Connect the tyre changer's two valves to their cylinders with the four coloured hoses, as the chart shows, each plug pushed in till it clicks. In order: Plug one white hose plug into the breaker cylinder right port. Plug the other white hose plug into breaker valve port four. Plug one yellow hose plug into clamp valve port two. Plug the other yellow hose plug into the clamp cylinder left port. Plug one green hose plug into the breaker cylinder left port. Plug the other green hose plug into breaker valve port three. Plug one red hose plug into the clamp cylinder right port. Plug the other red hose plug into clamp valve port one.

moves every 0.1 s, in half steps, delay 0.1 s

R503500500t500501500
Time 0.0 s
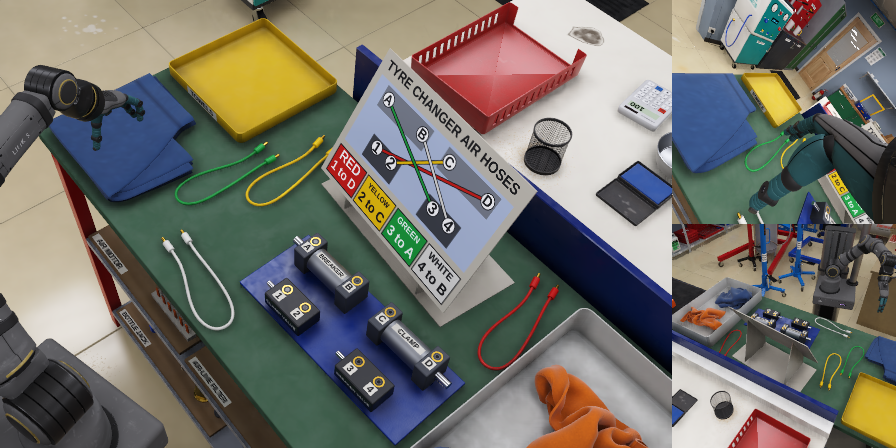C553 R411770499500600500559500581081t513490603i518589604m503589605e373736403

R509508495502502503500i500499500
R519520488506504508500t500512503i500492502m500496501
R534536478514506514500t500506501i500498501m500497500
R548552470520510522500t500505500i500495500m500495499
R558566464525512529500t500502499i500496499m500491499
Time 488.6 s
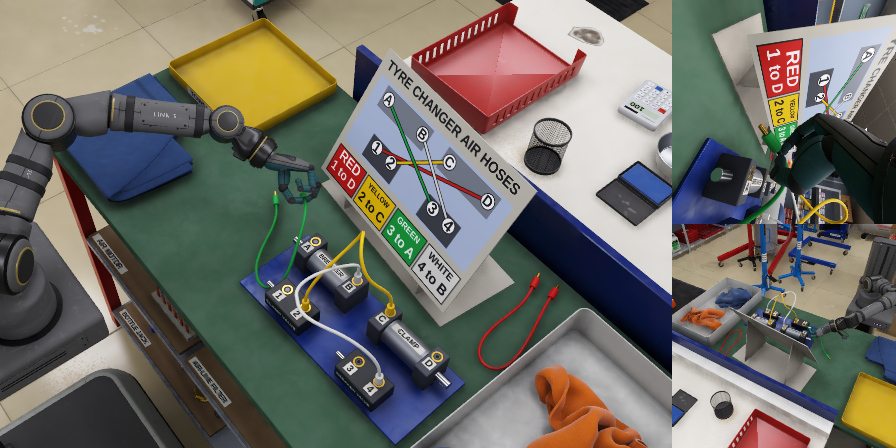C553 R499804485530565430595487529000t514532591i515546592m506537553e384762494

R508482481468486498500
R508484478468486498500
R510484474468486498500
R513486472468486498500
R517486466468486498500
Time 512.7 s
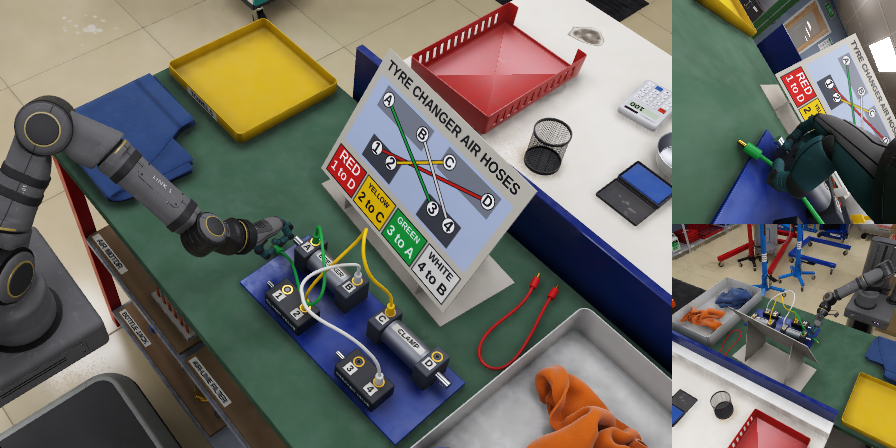C553 R486821471531595502571475566007t515526591i515554592m505536562e393739471

R494500525 B495490500
R494500525 B495490500
R494500531 B495490500
R493500533 B495489501
R493500533 B494487501
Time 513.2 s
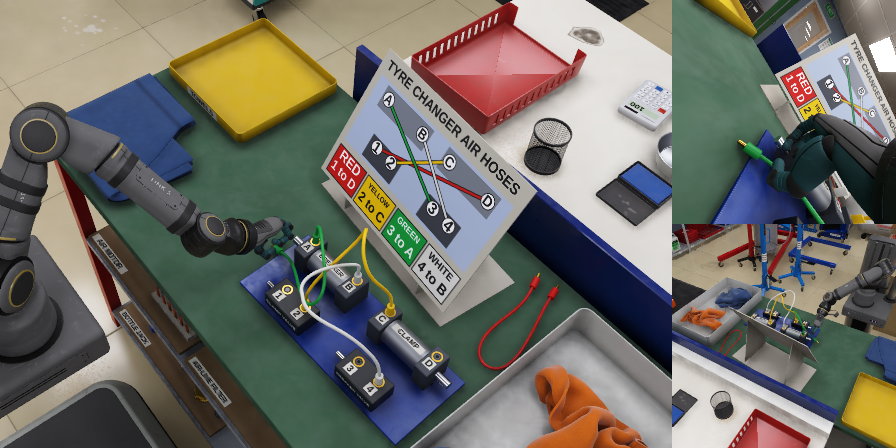C553 R486822471531595502571475565007t515526591i515554592m505536562e392739467

R492498535 B494487500
R492498535 B494486500
R491498540 B493486501
R491500540 B493486501
R489500541 B493485500
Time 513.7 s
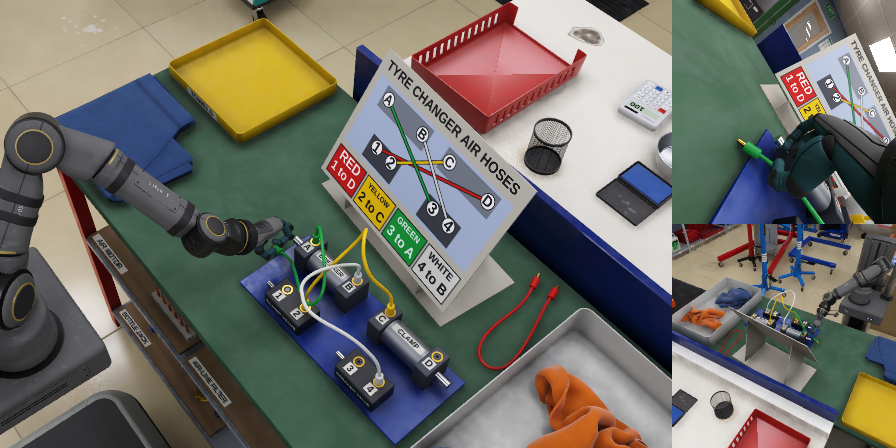C553 R487822470531595502571475566007t515526591i515554592m505536562e391739461

R491500543 B493485500
R492500545 B492484501
R489500544 B492484501
R489500544 B493484501
R490500546 B493484500
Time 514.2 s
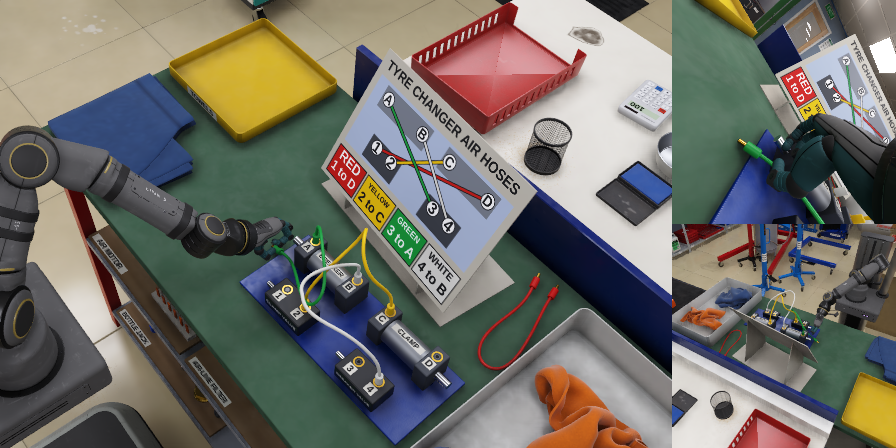C553 R486822470531595502571475566007t515526591i515554592m505536562e390740453

R490500546 B492484500
R490498546 B492484501
R488498546 B492484501
R490500546 B493484500
R489500544 B493484500
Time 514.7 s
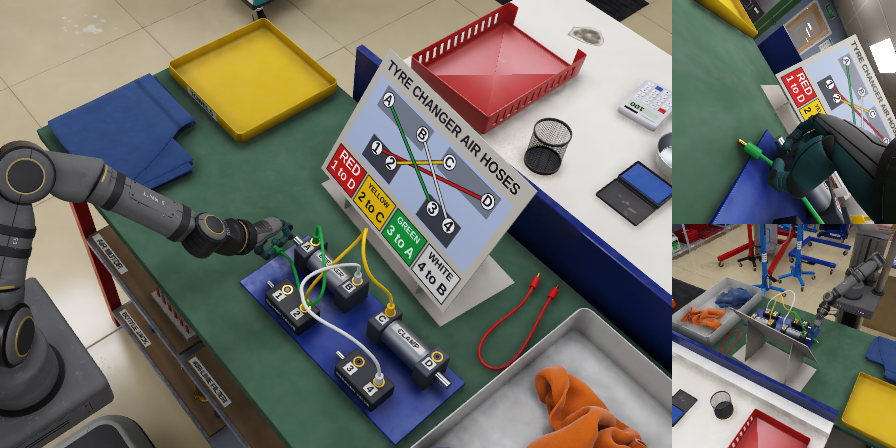C553 R486822471531595502571475566007t515526591i515554592m505536562e389740447

R491500543 B493485501
R491500543 B493485501
R489498544 B493485501
R491500540 B493485500
R491498540 B493486500
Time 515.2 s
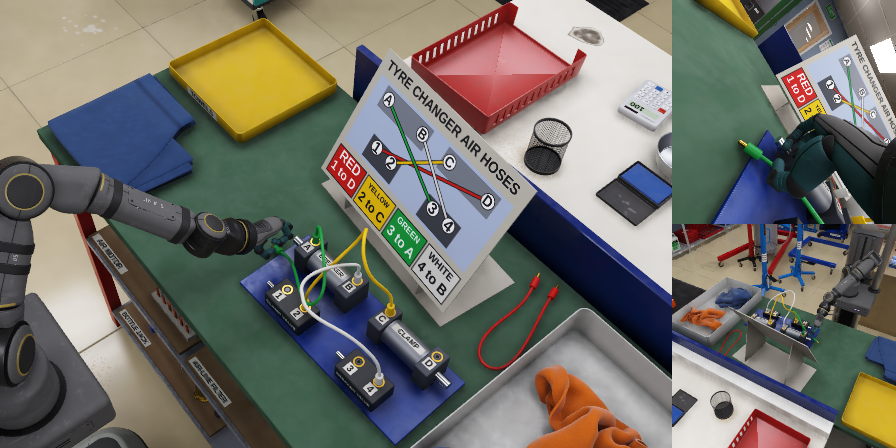C553 R486822471531595502571475566007t515526591i515554592m505536562e390741440

R491500537500502500500 B494487500
R491500537 B494488501
R493500536 B494488501
R492500532 B494488500
R494498531 B495489500
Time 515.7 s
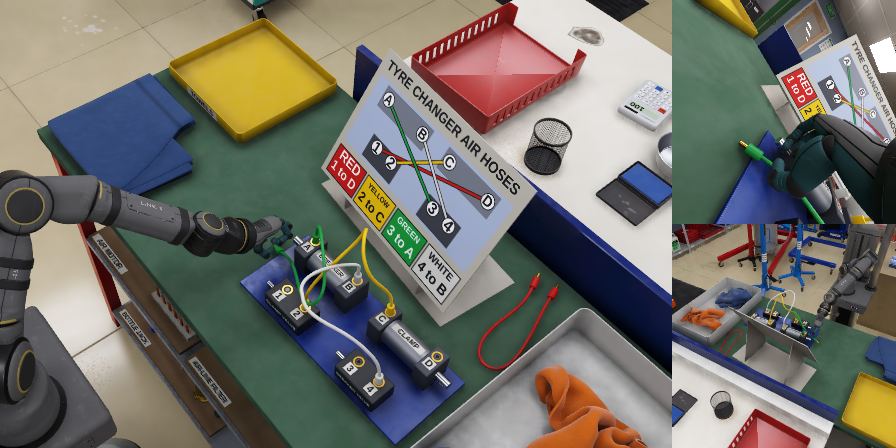C553 R486822471531595502571475566007t515526591i515554592m505536562e390741433

R494498528 B496490500
R494500528 B496491501
R496500524 B496492501
R496500521 B496493500
R496500518 B497494500
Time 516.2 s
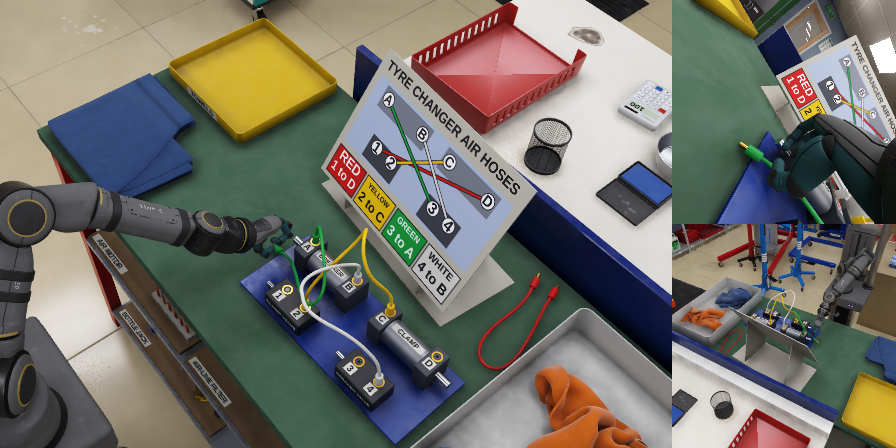C553 R486822472531595502571475566007t515526591i515554592m505536562e392742428

R497498515 B497495500
R498498514 B498495500
R496498511 B498496500
R499500508
B499499500
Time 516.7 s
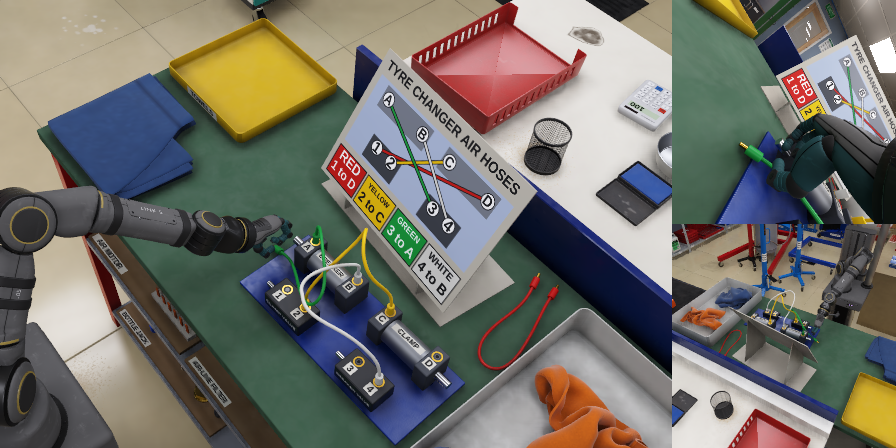C553 R486821472531595502571475566007t515526591i515554592m505536562e393742425

hold
hold
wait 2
R502500499
R504504499
R507508499e500512510
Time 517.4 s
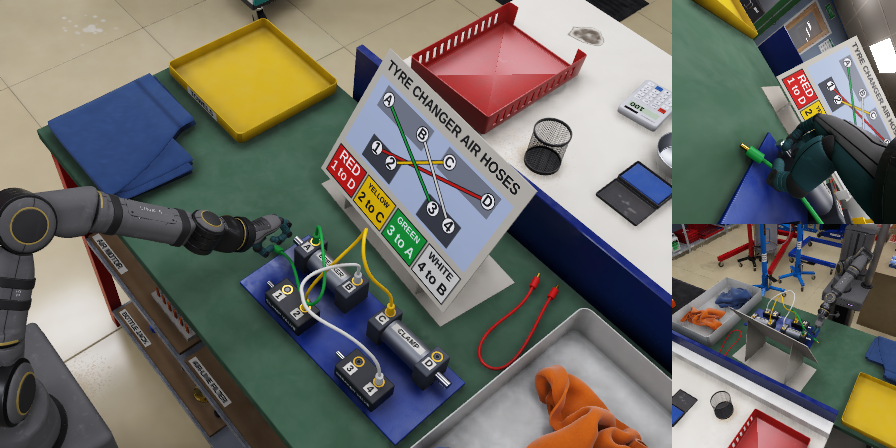C553 R486822472531595502571475566007t515526591i515554592m505536562e393742424

R510510500
R512512499e498520517
R510514497501500502500
R509516498
R509514498
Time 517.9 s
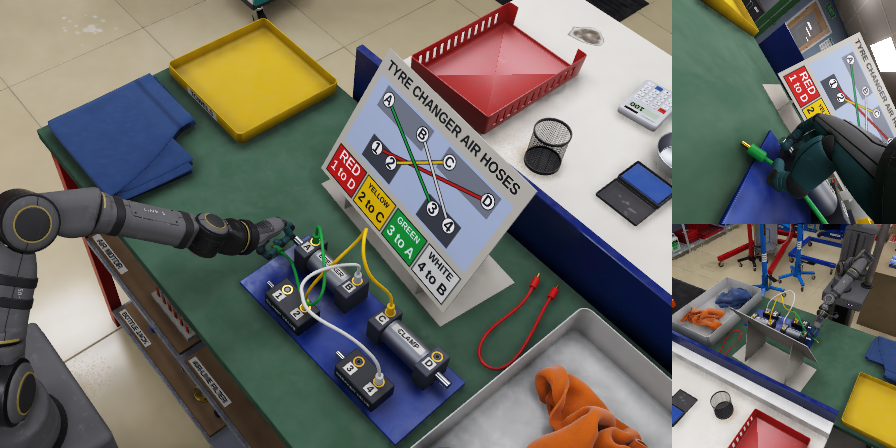C553 R487824472531595502571475566007t515526591i515554592m505536562e393745427

R509514498
R509514498
R507514499
R507514499
R506514501
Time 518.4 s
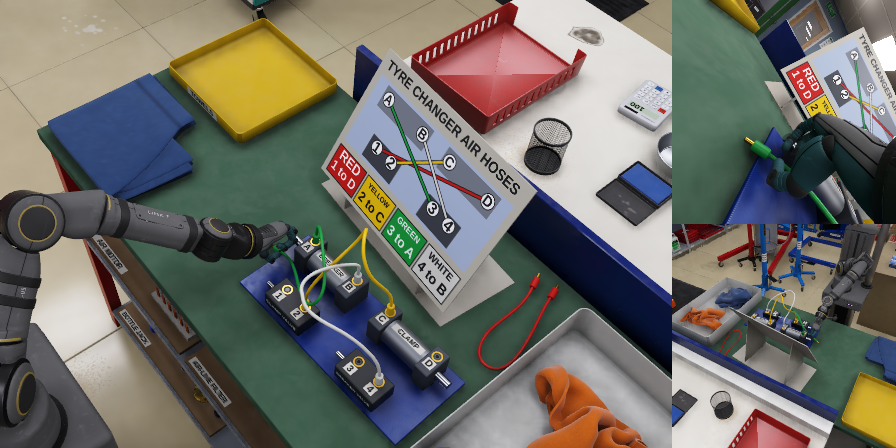C553 R489827472531595503571475566007t515526591i515553591m505536562e394748429

R500498500
hold
R500496500
Ri499502501
hold
